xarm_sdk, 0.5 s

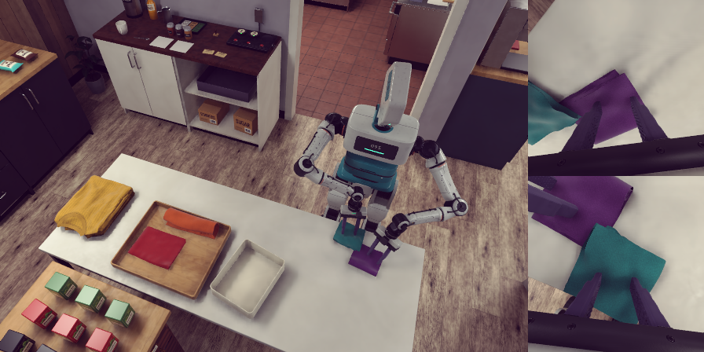R 392 3 17, 25 7 -97, 28 -96 0, 54. L 491 160 19, 36 -19 -91, 48 88 0, 54. Base. Camera 1506 -13 1721, -59 -25 -77, -39 92 -1
right.set_servo_cartesian([392.2, 3.0, 17.3, -179.9, -15.2, 16.2])
right.set_gripper_position(357)
left.set_servo_cartesian([490.5, 159.8, 18.7, 179.7, 24.2, 151.0])
left.set_gripper_position(359)
base.move(0.0, 0.0, 0.0)

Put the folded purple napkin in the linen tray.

right.set_servo_cartesian([370.3, -2.0, 16.3, -179.7, -13.0, 16.2])
right.set_gripper_position(360)
left.set_servo_cartesian([469.4, 156.0, 17.5, 179.8, 23.3, 151.0])
base.move(0.1, 0.0, 0.0)
